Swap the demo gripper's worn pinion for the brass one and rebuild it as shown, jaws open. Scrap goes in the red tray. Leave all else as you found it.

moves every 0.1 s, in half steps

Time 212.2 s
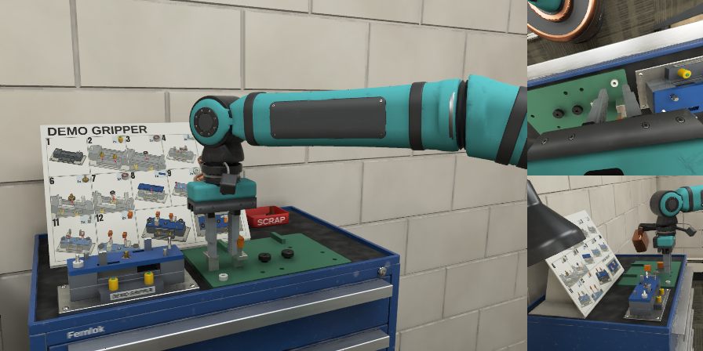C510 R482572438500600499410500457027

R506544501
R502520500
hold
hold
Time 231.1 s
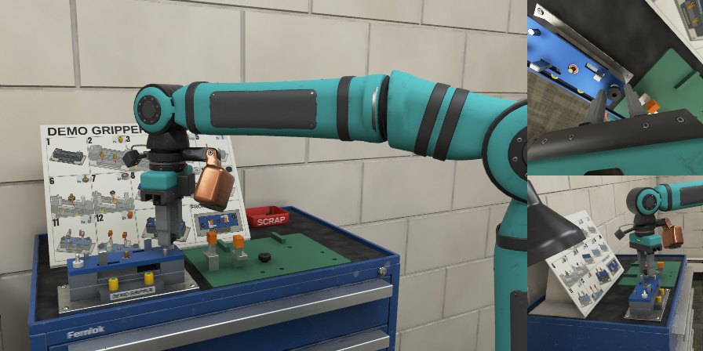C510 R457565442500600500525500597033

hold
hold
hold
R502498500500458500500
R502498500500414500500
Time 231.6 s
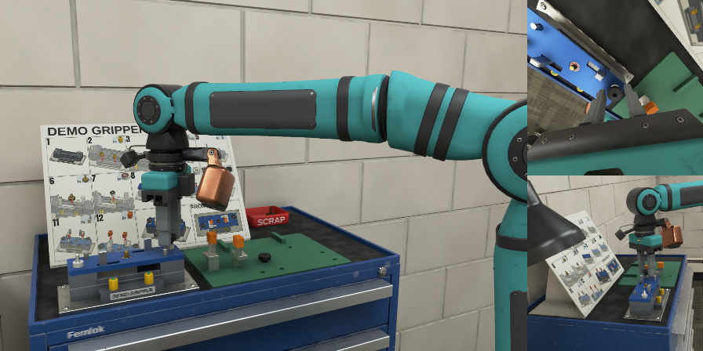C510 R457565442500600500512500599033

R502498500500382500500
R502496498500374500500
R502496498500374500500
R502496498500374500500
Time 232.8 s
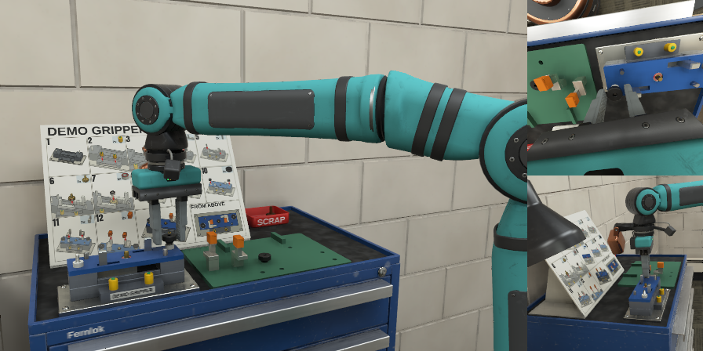C510 R457565442501600500421500439033

R504498499500374502500
R502496498500374502500
R502496498500376500500
R502496500500376500500
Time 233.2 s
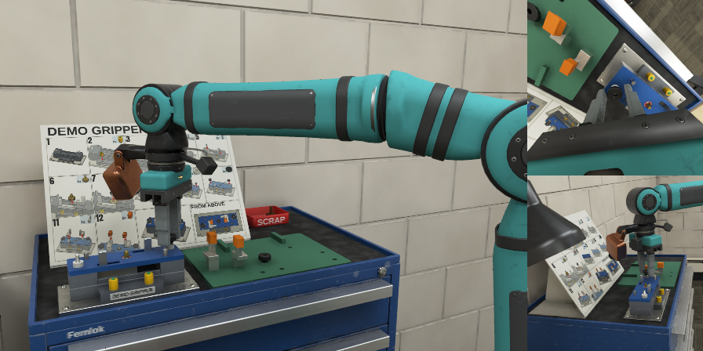C510 R457565442501600500487500401033

R504498501500376500500
R504498501500374502500
R504498501498374502500
R502496500498374500500
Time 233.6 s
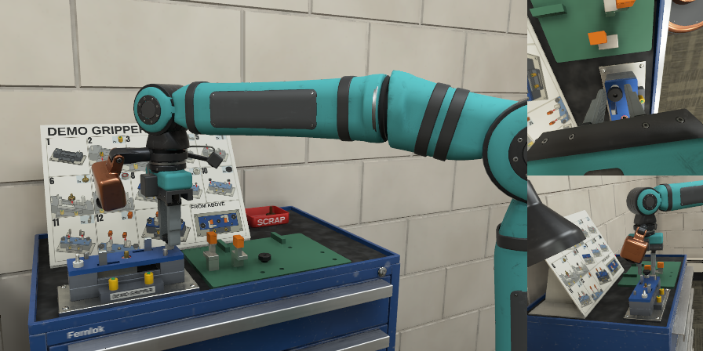C510 R457565442500600500561500421033

R502498500500376500500
R502498498500376500500
R504496499500374500500
R502496498500374500500
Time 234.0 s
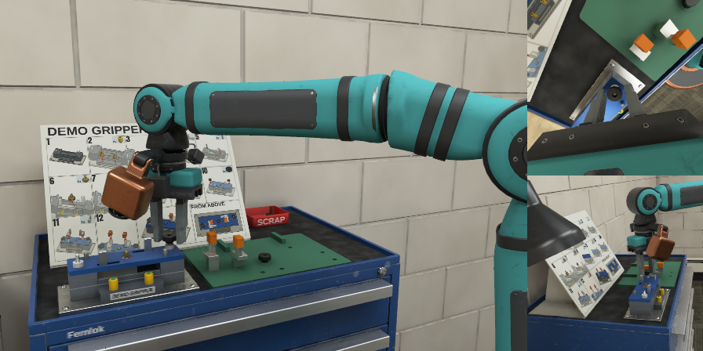C510 R457565442500600500599500487033

R502498500500374500500
R502498500500382500500
R504498501500418500500
hold
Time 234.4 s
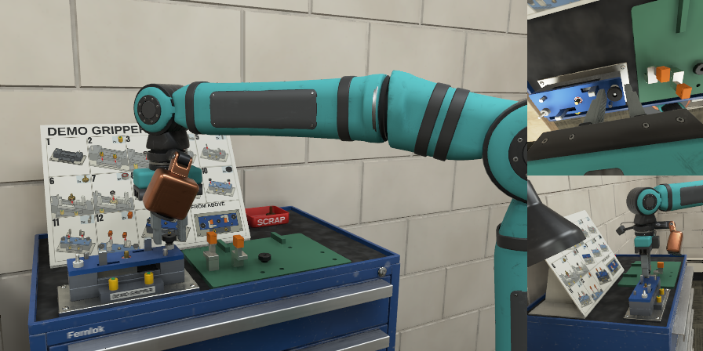C510 R457565442500600500587500549033

hold
hold
hold
R502498498500500500467
hold
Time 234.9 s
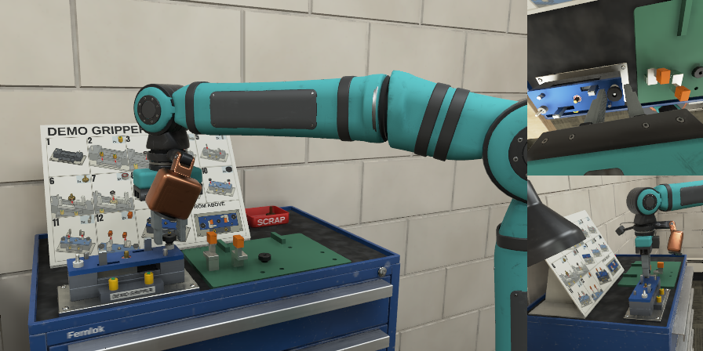C510 R457565442500600500586500550024

hold
hold
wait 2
R504496501500544500500
R504498501500588500500
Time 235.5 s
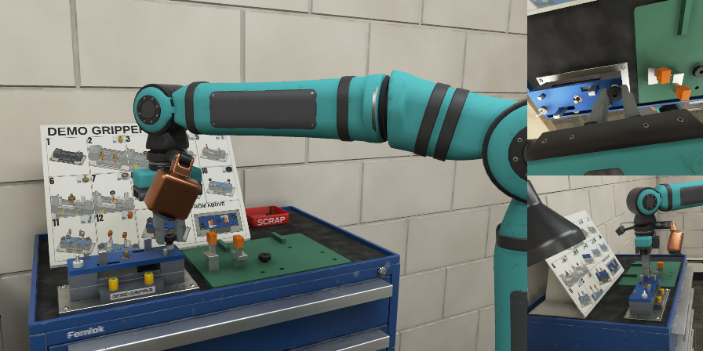C510 R457565442500600500589500545023

R504498501500618500500
R504498501500624500500
R504498501500626500500
R504498501500628500500
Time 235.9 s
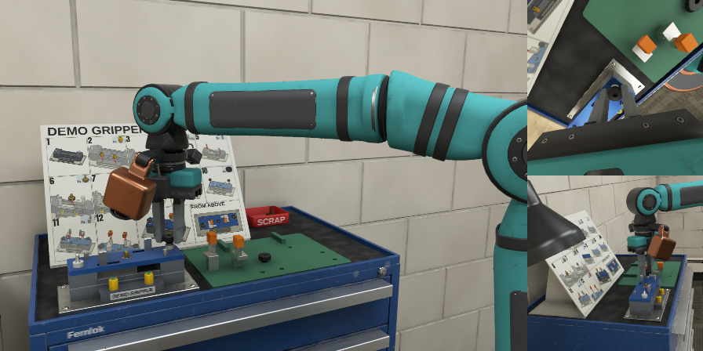C510 R457565442500600500596500472023

R504498501500628500500
R504498501500626500500
R504498501500626500500
R504498501500626500500
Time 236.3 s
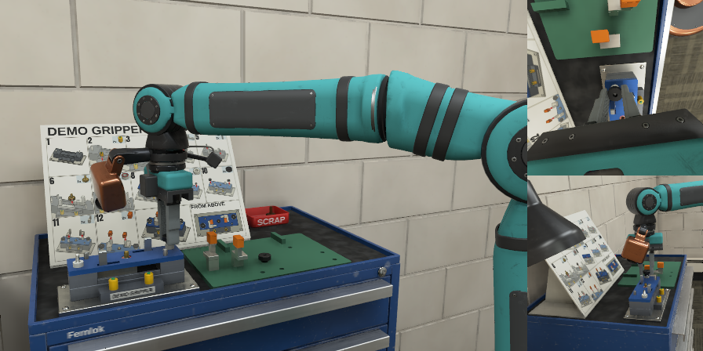C510 R457565442500600500548500412023

R504498501500626500500
R504498501500626500500
R504498501500628500500
R504498501500628500500
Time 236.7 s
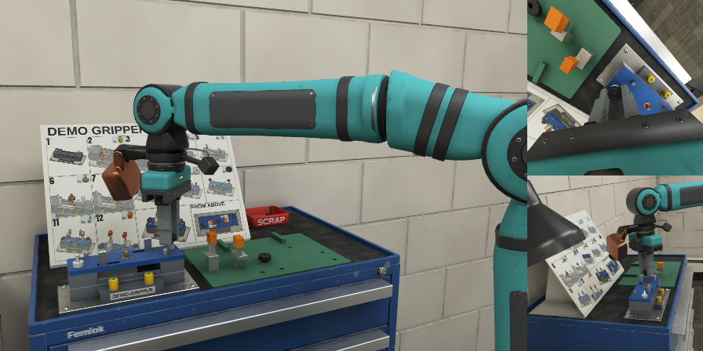C510 R457565442500600500472500404023

R504498501500626500500
R504498501500626500500
R504498501500626500500
R504498501500628500500
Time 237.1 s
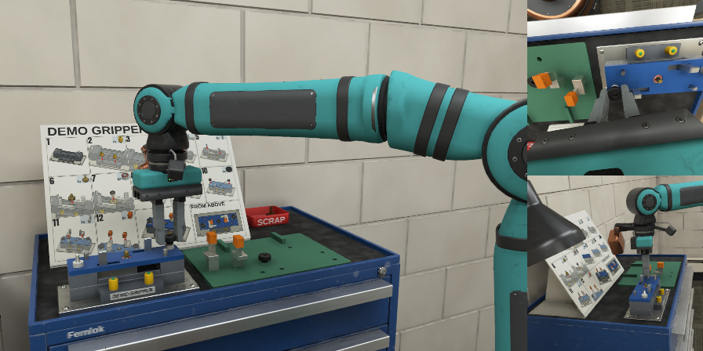C510 R457565442500600500412500452023

R504498501500626500500
R504498501500626500500
R504498501500626498500
R504498501500626500500
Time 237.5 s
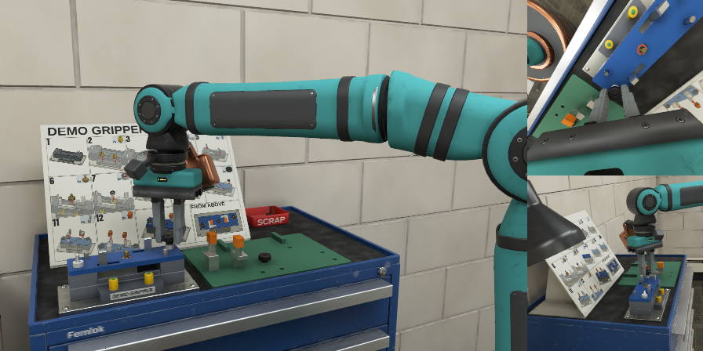C510 R457565442500600500404500528023

R504498501500626500500
R504498501500626500500
R504498501500628500500
R504498501500628500500
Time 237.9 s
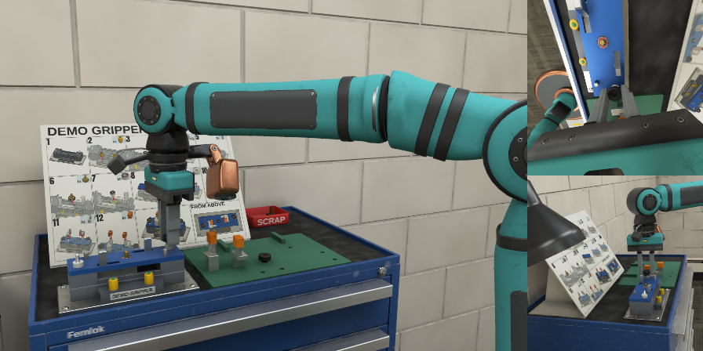C510 R457565442500600500452500588023

R504498501500626500500
R504498501500618500500
R504498501500582500500
R504496501500542500500
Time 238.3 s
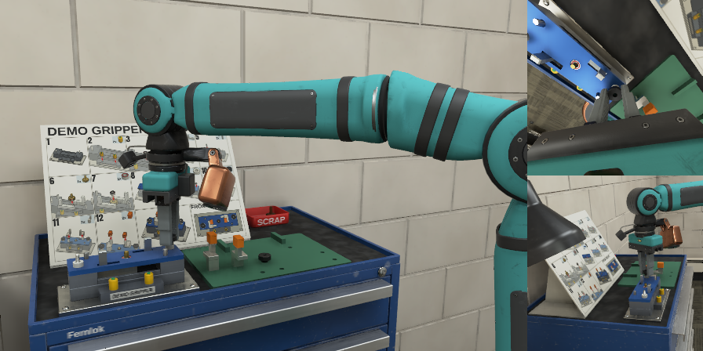C510 R457566442500600500520500598023

hold
hold
hold
R504496501500500500515
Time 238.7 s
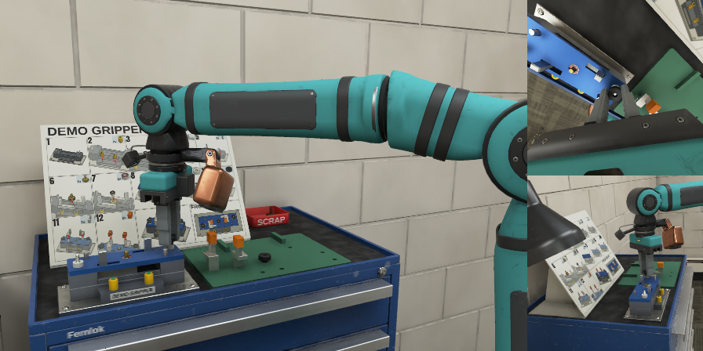C510 R457566442500600500526500597023

R504496501500500500510
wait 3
R502498498
hold
hold
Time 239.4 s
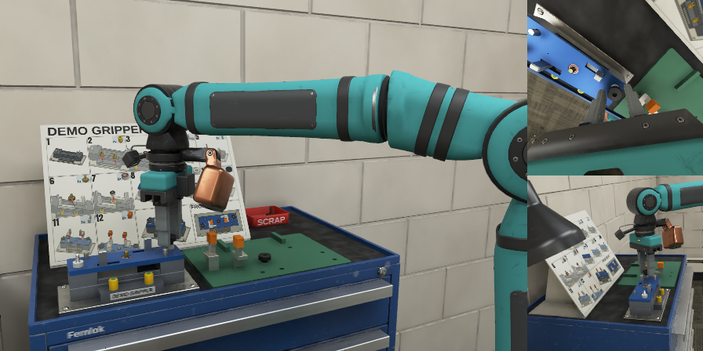C510 R457565442500600500526500597033

hold
R502498500500456500500
R502498500500412500500
R502498500500382500500
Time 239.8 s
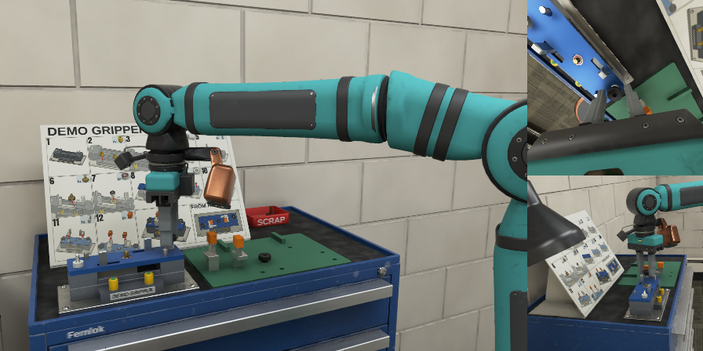C510 R457566442500600500493500600033

R504496499500376500500
R504496499500376500500
R504496499500374500500
R502498500500374500500
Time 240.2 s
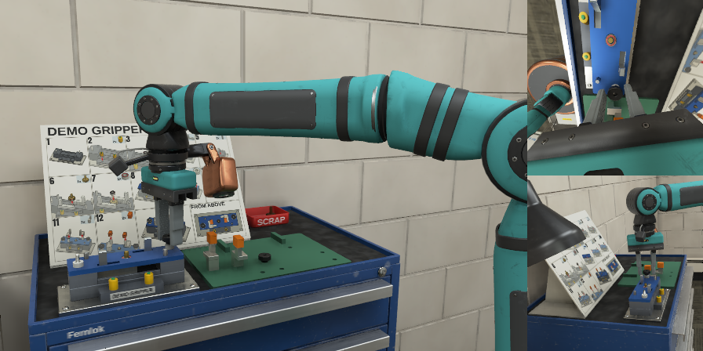C510 R457565442500600500425500566033

R502498500500374500500
R502498500500376500500
R502496498500376502500
R502496498500374502500
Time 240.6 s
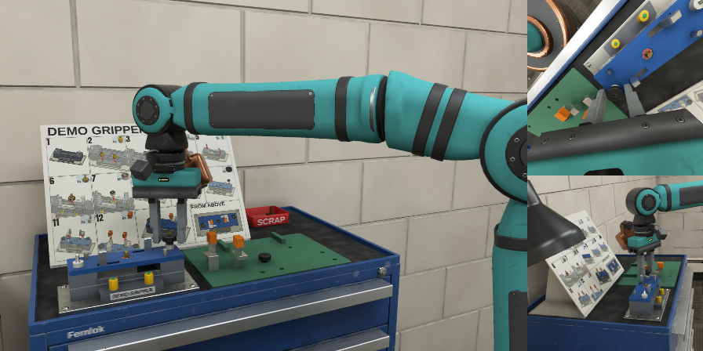C510 R457565442500600500400500494033

R504496499500374502500
R504498501500374500500
R504498501500376500500
R502498500500376502500
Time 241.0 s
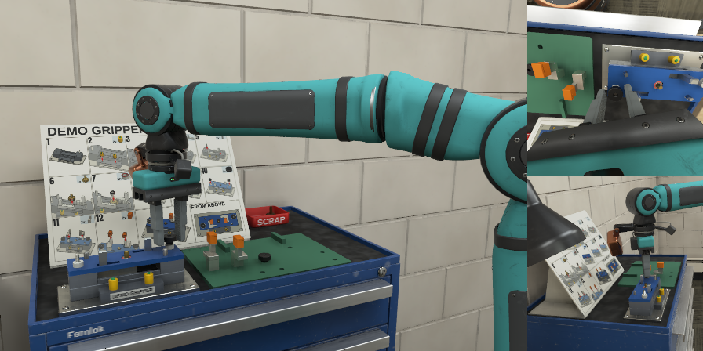C510 R457566442501600500434500425033

R502498498500374502500
R504496499500374502500
R502498498500374500500
R502498500500376500500
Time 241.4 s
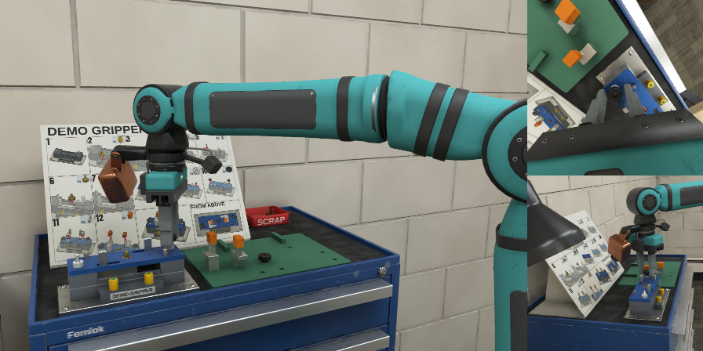C510 R457565442500600500507500400033

R502498500500376500500
R504496501500376500500
R504496501498374500500
R502498500498374500500
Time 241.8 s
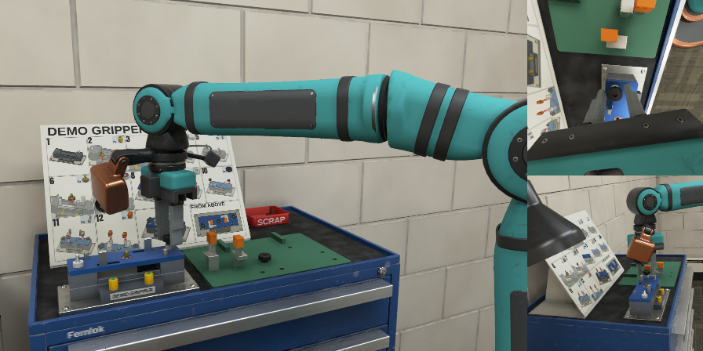C510 R457565442500600500575500434033

R502498500498374500500
R502498498500376500500
R504496499500376500500
R502498498500376500500
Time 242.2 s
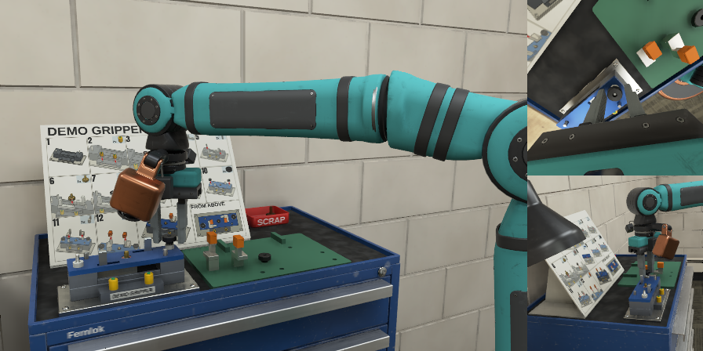C510 R457565442500600500600500506033

R502498500498382500500
R502498500500418500500
R504498501500460500500
hold
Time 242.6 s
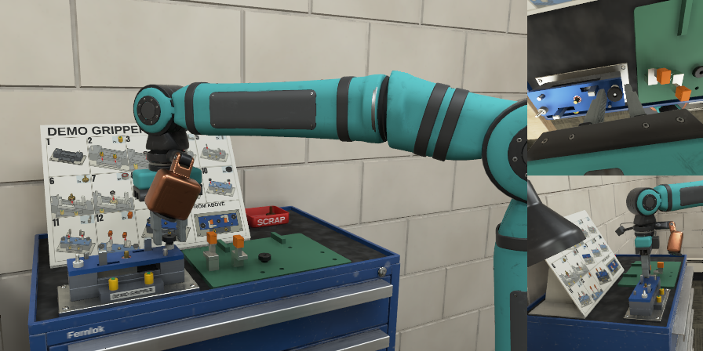C510 R457566442500600500586500550033

hold
R502496500500500500500
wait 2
R502498498500500500467
hold
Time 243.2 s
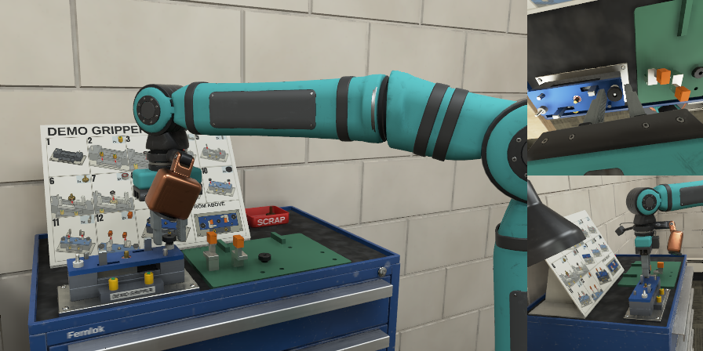C510 R457565442500600500586500551024

hold
hold
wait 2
R504498501500544500500
R504498501500588500500
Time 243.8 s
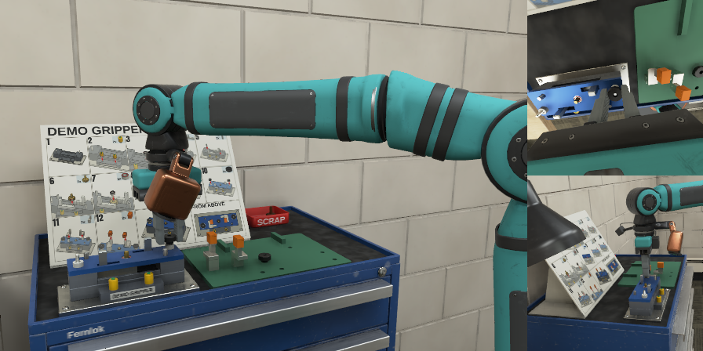C510 R457565442500600500589500545023

R504498501500618500500
R504498501500624500500
R504498499500626500500
R504498499500626500500
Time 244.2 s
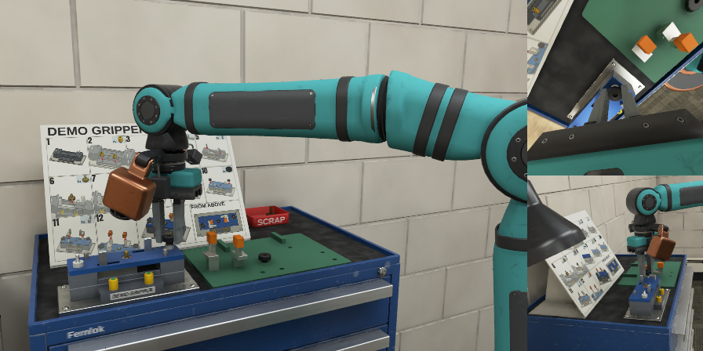C510 R457565442500600500596500472023

R504498501500626500500
R502498500500626500500
R502498500500626500500
R502498500500624500500
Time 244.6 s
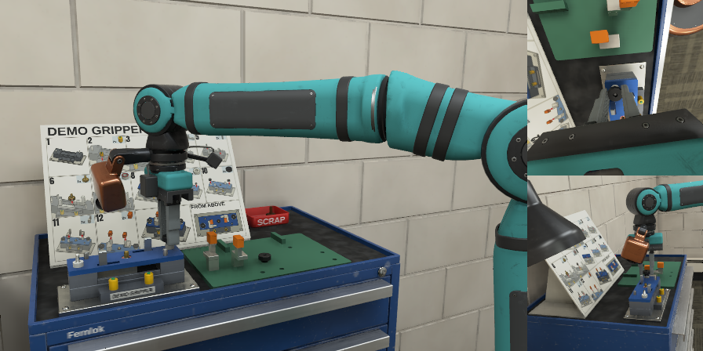C510 R457566442500600500547500412023

R502498500500624500500
R502498500500624500500
R502498500500626500500
R502498500500626500500
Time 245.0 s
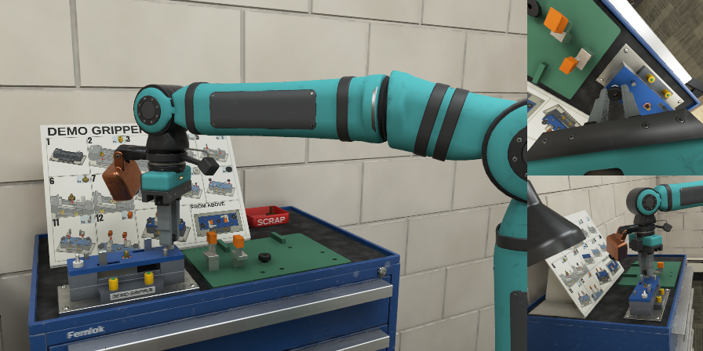C510 R457566442500600500472500404023

R502498500500626500500
R504498501500626500500
R504498501500626500500
R504498501500624498500
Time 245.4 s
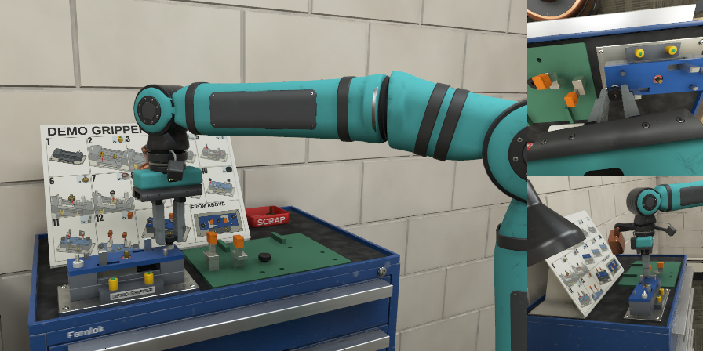C510 R457566442500600500412499453023

R504498501500624498500
R504498501500626498500
R504498501500626500500
R504498501500626500500
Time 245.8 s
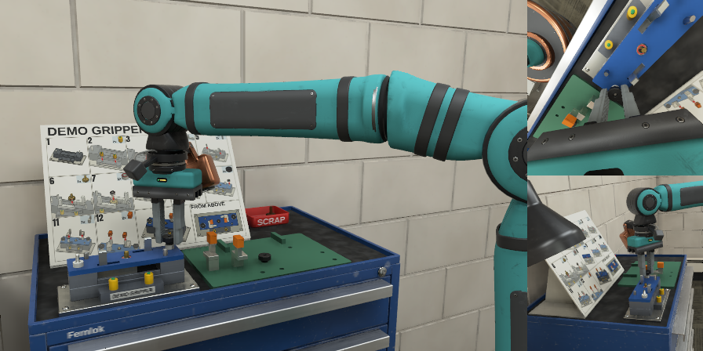C510 R457566442500600500404500529023

R504498501500624500500
R504498501500626500500
R504498501500626500500
R504498501500626500500
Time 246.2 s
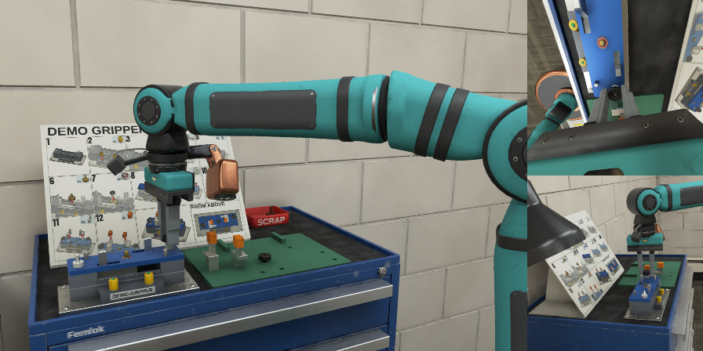C510 R457566442500600500453500588023

R504498501500624500500
R504498501500618500500
R504498501500582500500
hold
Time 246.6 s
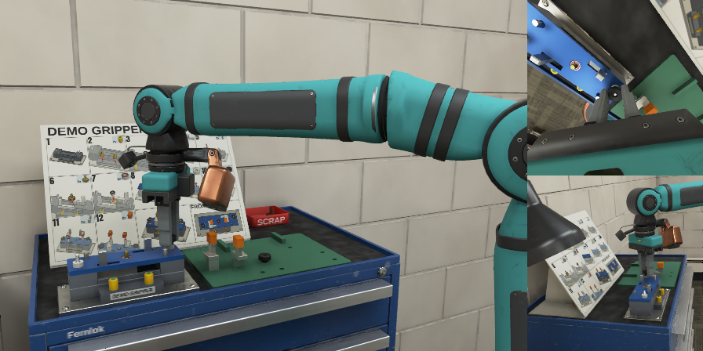C510 R457566442500600500521500598023

hold
hold
hold
R504498501500500500515
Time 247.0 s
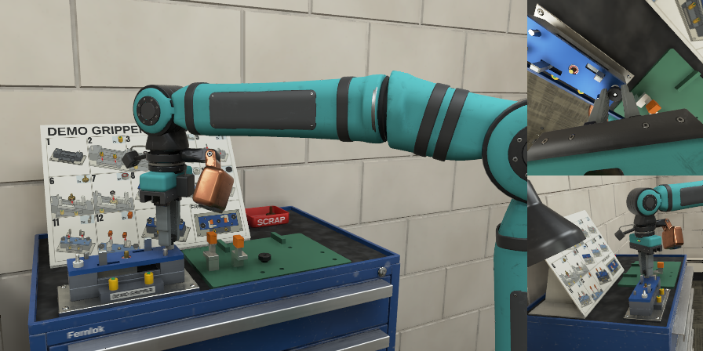C510 R457566442500600500526500597023

R504498501500500500510
hold
hold
hold
hold
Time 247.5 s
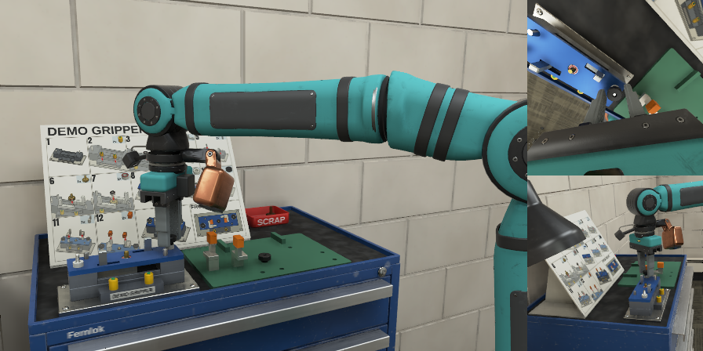C510 R457566442500600500526500597033

R502496498500456500500
R502496498500412500500
R502498498500382500500
R504498501500376500500
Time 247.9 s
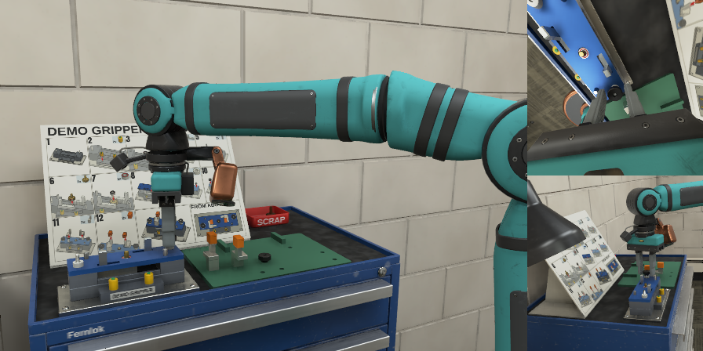C510 R457566442500600500474500597033

R504498501500374500500
R504496501500374500500
R502498498500374500500
R502498498500376500500
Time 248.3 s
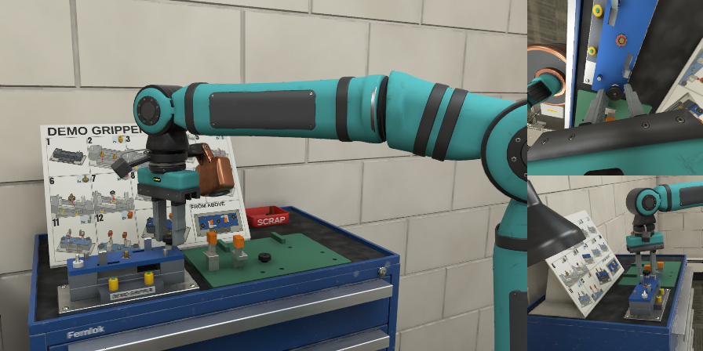C510 R457566442500600500413500550033

R502498498500376500500
R502496500500376502500
R502496500500374502500
R504496501500374502500
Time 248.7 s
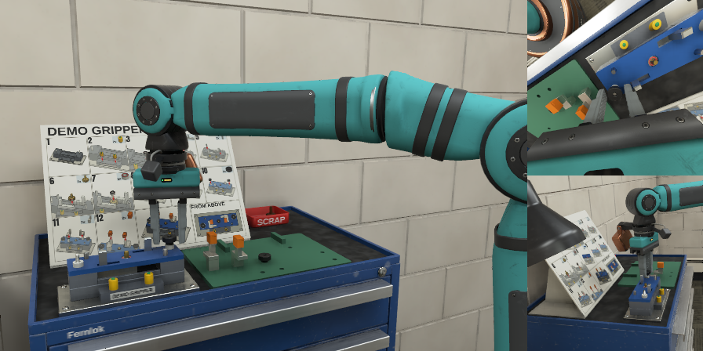C510 R457566442500600500403500474033

R504498499500374500500
R504498499500374500500
R502498498500374502500
R502496500500376502500
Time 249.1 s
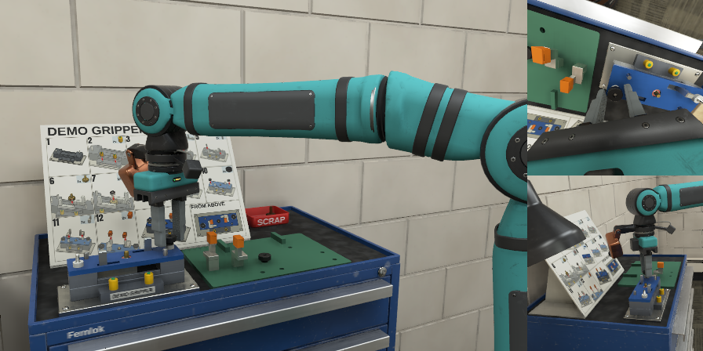C510 R457566442500600500450500413033

R502496500500376502500
R502498500500376500500
R504498499500374500500
R504498499500374500500
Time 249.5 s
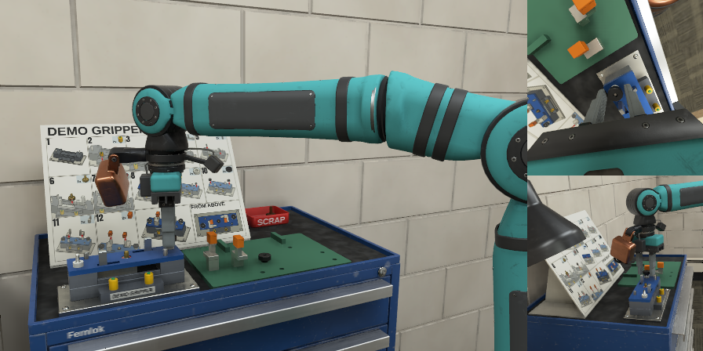C510 R457566442500600500526500403033

R504496499500374502500
R502498500498376500500
R502498500498376500500
R502498500500376500500
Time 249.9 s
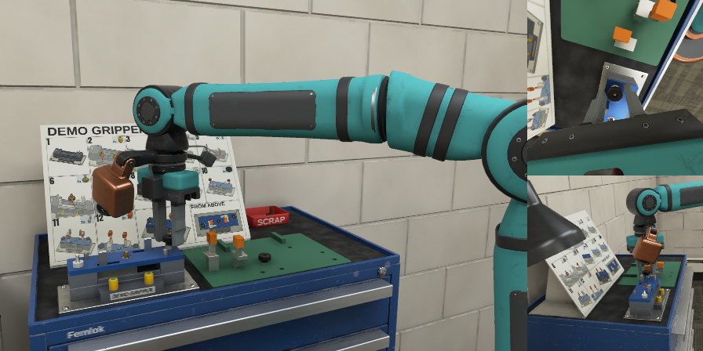C510 R457566442500600500587500450033

R502496500500374500500
R504496499500374500500
R502498500500374500500
R502498500500382500500
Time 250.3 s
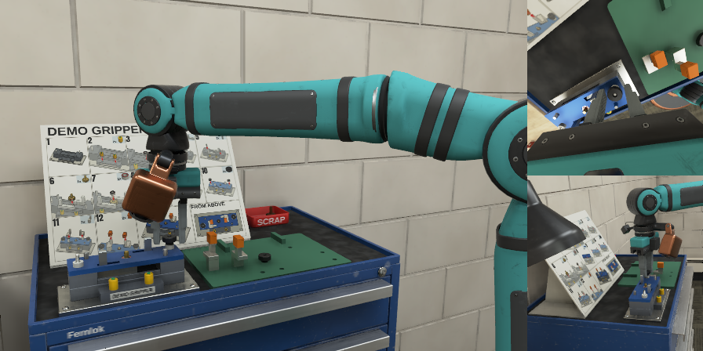C510 R457566442500600500597500526033

R502498500500418500500
hold
hold
hold
